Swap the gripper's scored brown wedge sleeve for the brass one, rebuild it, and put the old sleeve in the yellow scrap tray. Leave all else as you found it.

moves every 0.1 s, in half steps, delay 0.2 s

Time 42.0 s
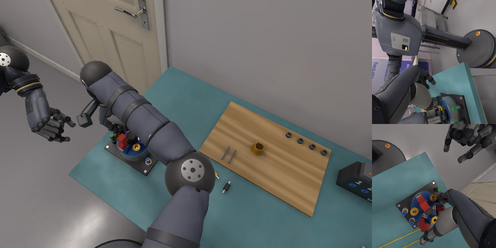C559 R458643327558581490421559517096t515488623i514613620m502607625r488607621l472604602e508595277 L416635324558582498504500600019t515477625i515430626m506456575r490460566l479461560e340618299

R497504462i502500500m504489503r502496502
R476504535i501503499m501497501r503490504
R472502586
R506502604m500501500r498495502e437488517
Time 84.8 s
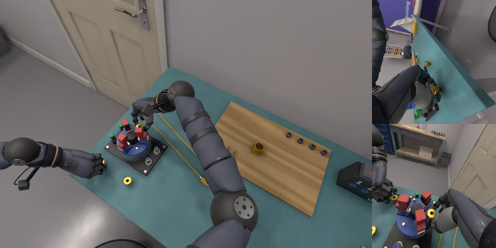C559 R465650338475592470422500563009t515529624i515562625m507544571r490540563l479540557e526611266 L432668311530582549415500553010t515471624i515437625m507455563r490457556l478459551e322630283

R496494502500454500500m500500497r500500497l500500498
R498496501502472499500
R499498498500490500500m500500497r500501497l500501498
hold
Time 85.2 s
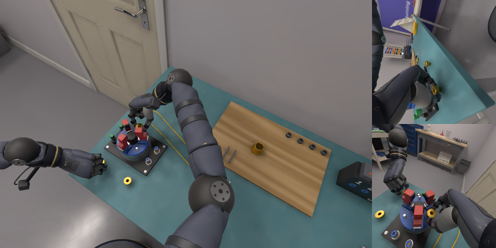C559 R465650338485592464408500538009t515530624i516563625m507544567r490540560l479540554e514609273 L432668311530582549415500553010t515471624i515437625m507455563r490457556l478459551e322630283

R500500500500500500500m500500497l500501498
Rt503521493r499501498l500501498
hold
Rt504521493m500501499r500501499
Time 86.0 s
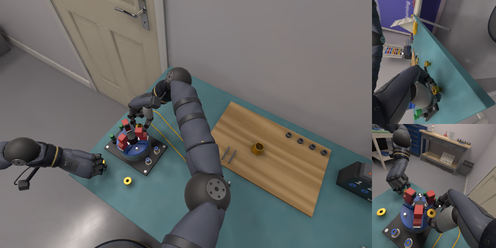C559 R465649338485592464407500537009t516530624i516563625m507545563r490542556l478542551e514609273 L432668311530582549415500553010t515471624i515437625m507455563r490457556l478459551e322630283

R519458522500522500500t502516495 Lt500502500i500498500
R533456545500526500500i503484495 L500498500t500503500i500497500
R551478556500548500500 L500494500t500504500i500496500
R563510553500572500500t501515495i503485495 L500486500t500505500i500494500m500502503r500502504l500501502
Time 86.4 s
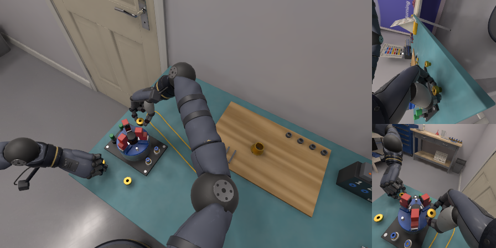C559 R469641343480592466414500551010t516529624i515563625m507545563r490543556l478542551e516604273 L432668311530582549415499553014t515473624i515434626m507455563r490457556l478459551e322630283

R572532545500588500500e582510449 L502470499m500501506r500501504l500502505
R570542539500592500500t501515496 L504450500500498500500t500502500m500500506r500502507l500501504
R564544536502590499500 L504426505495494502500m500500506r500501505
R556544532502588499500i501485495 L506408513489490505500m500500505r500500503l501500502
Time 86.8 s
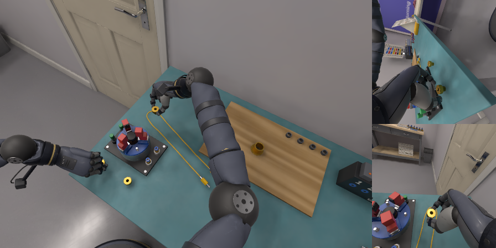C559 R483646354465592483458501591010t516529624i516563625m507545563r490543556l478542551e530605264 L432662311530582549415500553021t515478624i515428626m507456568r490459561l478460555e322628284

R553544531503584501500 L511402519485486506500m500500504r500500502
R553546531503582501500e512504488 L515400520484484507500r500500502l500500502
R544552525502566499500e497534497 L519400529477478508500r500500502l500500502
R523562514502538499500 L525400542466466508500
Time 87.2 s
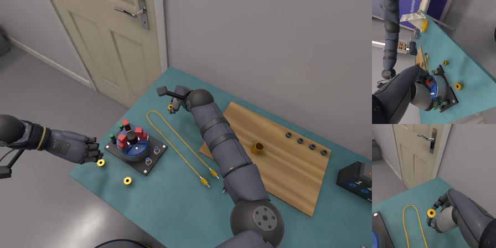C559 R494656362462592508520500598010t516529624i515563625m507545563r490543556l478542551e536605259 L434641314522588543410501544021t515478624i515428626m507456574r490460565l478460557e329619292

R507560506500516500500 L530418554455456507500
R501542502 L537450565445450504500
R500522500 L538480571438446503500l501501501
L536498574437444501500
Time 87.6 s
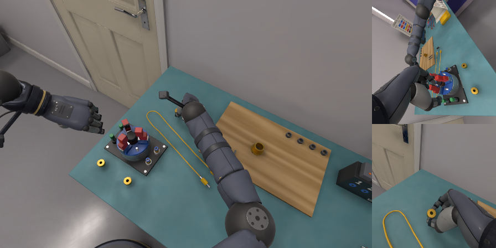C559 R498667364463592514537500593010t516529624i515563625m507545563r490543556l478542551e534612259 L440625324507598516401505514021t515478624i515428626m507456574r490459566l478460559e343609302

L534514573440444498500e557492516
L533530571443444494500
L526538560452450490500
L517542545465462489500
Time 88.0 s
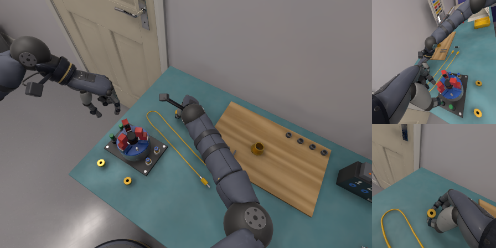C559 R498668364464592515537500593010t516529624i515563625m507545563r490543556l478542551e534613259 L448627338510596472404502471021t515478624i515428626m507456574r490460566l479461560e357608305

L510530528479478492500
L503514512
hold
Rt500515495 L499502498502498499500
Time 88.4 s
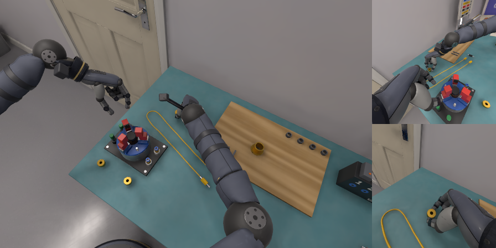C559 R498668364464592515537500593010t516529624i515563625m507545563r490543556l478542551e534613259 L451633344521588458411499454021t515478624i515428626m507456574r490460566l479461560e361612305

hold
R500500500
Rt500508498i501493498 L499504498t500496499i500504499
Rt501500500i500499500 L502514495t501491498i501509498m500500499r500500498l500499498
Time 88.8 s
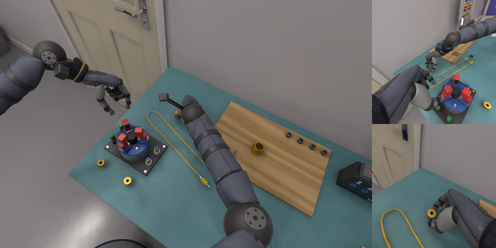C559 R498668364464592515537500593010t515529624i515563625m507545563r490543556l478542551e534613259 L451633344522588458412500453021t515478624i515428626m507456574r490460566l479461560e360612305

Rt501499500i500501500 L504522494t500497500i500503500m499500500r500501500l500499500
Rt501497500i500502500 L504522494t500494499i500506499m500500498r500500498l500500499
R500498500t500497500i500503500 L502516495t499504501i499496501m500500501r500500501l500500501
R500492500t500495500i500506500m500500502r500499502l500499501
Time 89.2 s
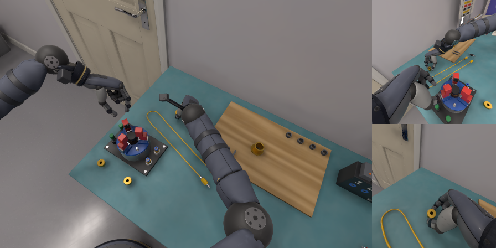C559 R498668364464592515537500593013t515527624i515565626m507545563r490543556l478542551e534613259 L452637343522588458412500453012t515472624i516434625m506456573r490460565l479461559e360615304

R499478498t500497500m500500504r500498505l501497503 Ll500500501
R499462498m500500506r500499504l501498505
R494446485500496500500m499500506r500497504l500499503
R479436461501490502500m499500505r500498504l500500502
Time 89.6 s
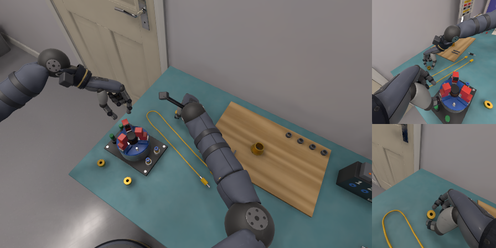C559 R498664364464592515537500593020t515523624i515571626m507545567r490542560l479539554e535611259 L452638343522588458412500453018t515476624i515430625m506456574r490460566l479461560e359615304

R466432438502484504500m500499504l500500502e540468467
R459434422501478506500m500499503r500500502
R454438415501476506500r500500502l501500502
R451442412499474507500m500500501
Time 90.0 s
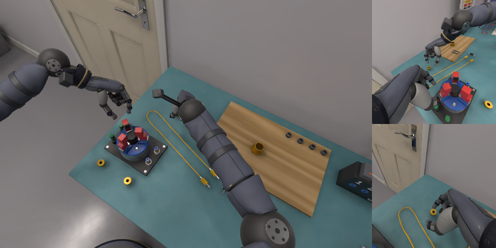C559 R491650352460591512527499596020t515523624i515571626m506544573r490540564l478539557e543605252 L452638343522588458412500453018t515476624i515430625m506456574r490460566l479461560e359615304

R452442414499474507500m500500501r500501501l500500502
R455444417501476506500e526478465
R460464433500480504500e520484471
R466498458499488503500
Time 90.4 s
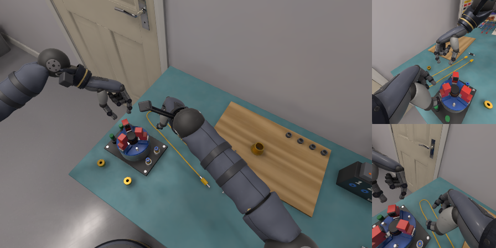C559 R481637334455589505510499600020t515523624i515571626m506543574r490540566l478539559e549601243 L452638343522588458412500453018t515476624i515430625m506456574r490460566l479461560e359615304

R479518481499494503500
R491514495
hold
hold
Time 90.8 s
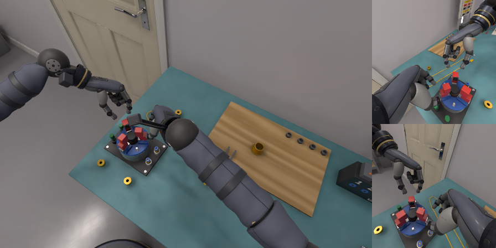C559 R476638328453588502504500600020t515523624i515571626m506543574r490540566l478539559e550601241 L452638343522588458412500453018t515476624i515430625m506456574r490460566l479461560e359615304

hold
hold
R498500501
hold
hold
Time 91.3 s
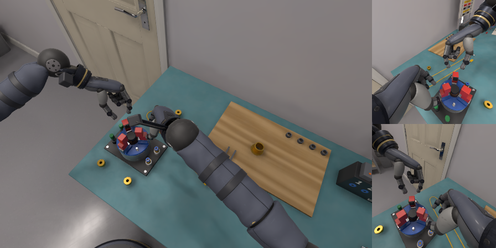C559 R476638328453588502504500600020t515523624i515571626m506543574r490540566l478539559e550601241 L452638343522588458412500453018t515476624i515430625m506456574r490460566l479461560e359615304

hold
R493520499t500501500i500498499 L502520495t500499500i500501500
R487540499500498500500t500506499i500493498m500500499r500500499l501500499 L504542489
R485548500t500501500i500499500m500501500r499500500l501500500 L508550488
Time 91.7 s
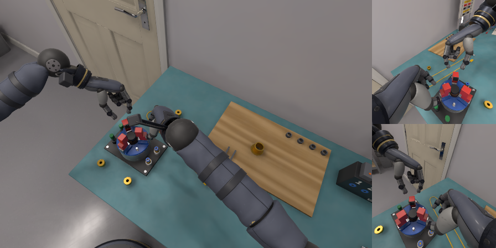C559 R475639328453588502504500600019t515523624i515571625m506543574r490540566l478539559e550602241 L452639342522588458412500453018t515476624i515430626m506456574r490460566l479461560e359616304

R485544500t500505499i500495499m500500499r500500499l500500499 L508544488i500501500
R484540498t500499501i500501501m500500501r500500501l500500501 L507538486
R487532499t500503500i500497500m499500500r501500500l500501500 L505532487
R492518501t500498501i500503501m500500501r500500501l500500501 L503518492
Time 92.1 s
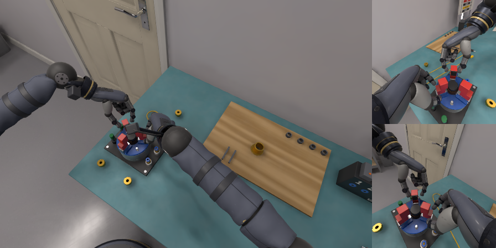C559 R472649328453588501503500600013t515527624i515566625m506543573r490540565l479539559e549607243 L454649340522588458412500453016t515475624i515431626m506456574r490460566l479461560e359622302

Ri500501500
R500500500
hold
Rt500505500i500497500 Lt500496500i500505500
Rt500506500 Lt500495500
Ri500496500 Lt500495500i500506500
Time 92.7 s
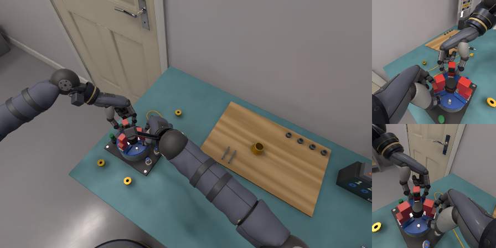C559 R471651328453588502503500600015t515525625i516568625m506543574r490540566l478539560e548608243 L454651339522588458412500453016t515475624i515432626m506456574r490460566l479461560e359623302

Rt500505500i500496500 Lt500496500i500506500
Rt500499500i500496500 Lt500496500i500506500
R500500500i500496500 Lt500496500i500502500
Ri500496500 Lt501490497i502512496m500500499r500500499l500500499
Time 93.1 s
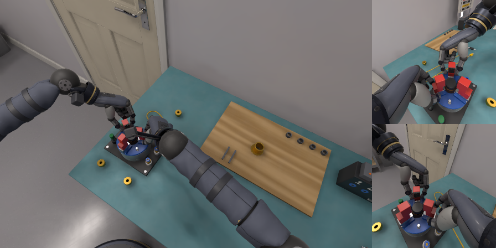C559 R471651328453588502503500600008t515531625i516563625m506543574r490540566l478539560e548608243 L454651339522588458412500453007t515469624i515438626m506456574r490460566l479461560e359623302

Ri500496500 Lt502479492i504523490m500500497r500500497l500500497
Rt500507499i500495499 Lt503470487i506531485l501500497
Rt501519494i502485494m500500497r500500497l501501498 L499500498m500500497r500500497
Rt503529489i505475488 Li506532484m500500497r500500497l501499498
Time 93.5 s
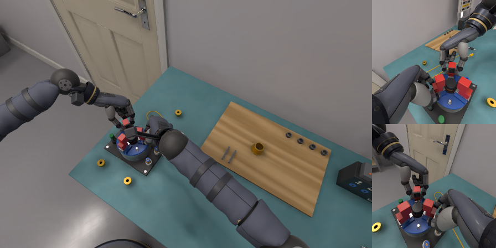C559 R471651328453588502503500600008t515529625i516560626m506543574r490540566l478539560e548608243 L454651339522588458412500453005t515468624i515440626m506456572r490460564l478461558e359623302

Rt503530487i506471485m500500497r500500497l501500497 Lt503470487m500500497l501499498
Rm500500497r500500497l500500498 Lt503470487m500500497r500500497l500500498
R502500499t503530487i505472486m500500497r500500497l500500498 L500500500m500500497l500500498
R505498498m500500497r500500497l501500498 L499500503m500500497r500499497l500500498
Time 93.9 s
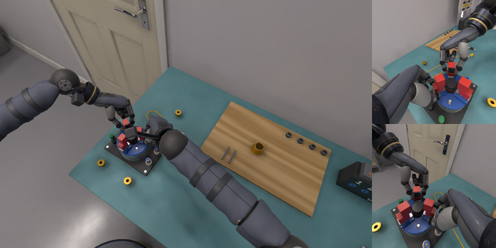C559 R471651328453588502503500600005t515532624i516560625m506544571r490540563l479539557e548608243 L454651339522588459412500453005t516468624i516440626m507456569r490460561l479460555e358623302

Ri505472486m500500497r500500497l501501498
R503498501 L498498501m500500497r500499498l500499498
Rm500500497r500501497l500500498
hold
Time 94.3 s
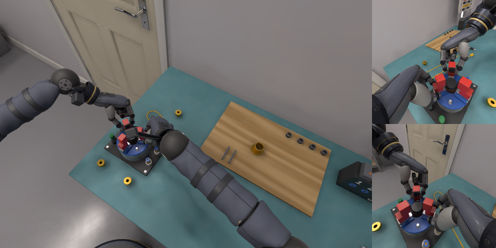C559 R471651328453588502503500600005t516532624i517560626m507544567r490540559l479540554e548608243 L454651339522588458412500453005t516468624i517440626m507456565r490459558l479460553e359623302

R503496501m500500497l500500498 Lm500499499r499499499l500499499
R503488501498502501500 L498490501
R503478501496500502500m500501498r499501499l500501499 L499480503499500503500
R503468501498500501500e503480501 L499468503
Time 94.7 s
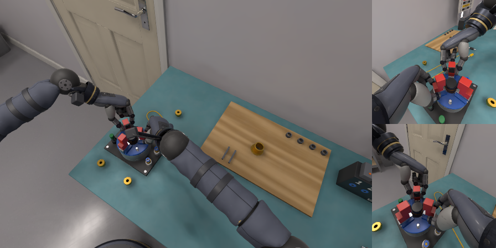C559 R471651328453588501503500600005t516532624i516560626m507544564r491541557l479540552e548608243 L454651339522588458412500453005t516468624i517440626m507455563r490458556l478458551e359623302

R504464498e503476501 L498462501
R504460498r500502499l500501499 L497458499
R505456496 L499456498e499476507
R514456487 L510456489e501474508
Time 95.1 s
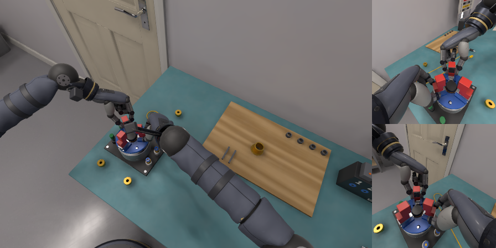C559 R471646328453588501503501600005t516533624i516560626m507545562r490542556l478541551e549604244 L454646339521588458412499453005t516467624i517440626m507455563r490458556l478458551e359619303

R529460472 L524462474
R550472450 L545474452
R565486434 L559486435
R573494427 L567494429
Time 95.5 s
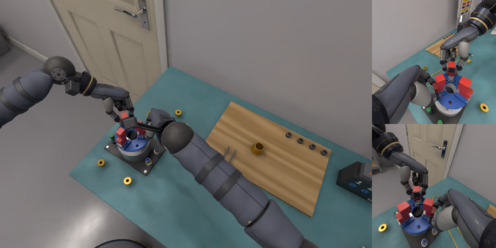C559 R475638324453588501503501600005t516533624i516561626m507545562r490543556l478542551e553602237 L458638335521588458412499453005t516467624i517440626m507455563r490458556l478458551e361616304

R573496427 L569498428
R572504429 L565504430
R570512430 L564514431e539502500
R565530434 L560532437
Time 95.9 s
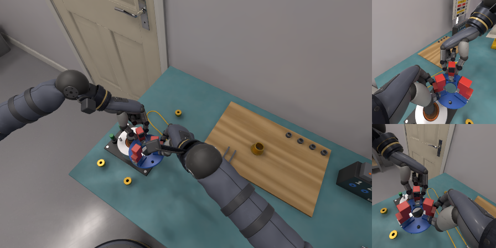C559 R490638309453588501503501600005t516533624i516561626m507545562r490543556l478542551e560601216 L472638320521588458412499453005t516467624i517440626m507455563r490458556l478458551e368618304

R559548439 L553548442
R551562447 L546564450
R543568457 L537568460
R527568473 L522568475
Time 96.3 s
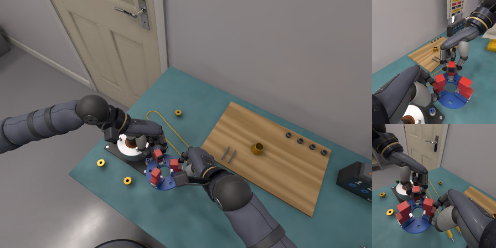C559 R502647296452588501503501600005t515533624i516561626m507545562r490543556l478542551e562600198 L485647306521588458412499453005t516467624i517440626m507455563r490458556l478458551e376622303

R514560487 L509562490
R507546495 L502548499
R502532499 L496532502
R502520499501500497500 L496520502
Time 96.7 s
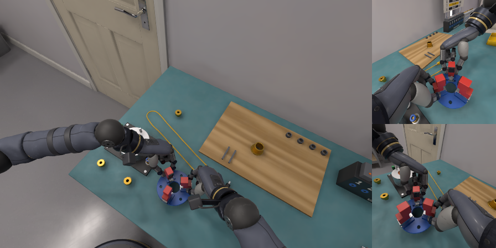C559 R507661291452588501503501600005t515533624i516561626m507545562r490543556l478542551e562601195 L490661302521588458412499453005t516467624i517440626m507455563r490458556l478458551e378629300

R501512497 L496514502502500499500
hold
R502500499 L496500502
hold
